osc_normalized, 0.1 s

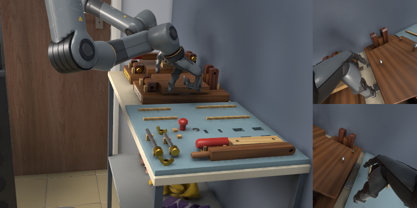R 507 -142 875, 2 20 -98, 96 -27 -4, 60, tips 16 -5 124, 28 99 125, 6 44 88, -13 40 67. L 569 108 875, -6 -20 -98, -99 10 4, 56, tips 17 3 124, 28 -95 125, 6 -44 75, -13 -41 66. Base. Camera -91 -1167 1246, 41 85 -34, 91 -41 6

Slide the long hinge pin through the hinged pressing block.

[0.000, 0.000, 0.000, 0.000, 0.000, 0.000, -0.98, 0.000, -0.007, -0.003, 0.000, 0.000, 0.000, 0.000, 0.115, 0.022, 0.000, 0.000, 0.000, 0.000, 0.000, 0.000, 0.000, 0.000, 0.000, -0.16, 0.000, 0.000, 0.000, 0.000, 0.000, 0.000, 0.000, 0.000, 0.000, 0.000, 0.000, 0.000, 0.000, 0.000, 0.000]
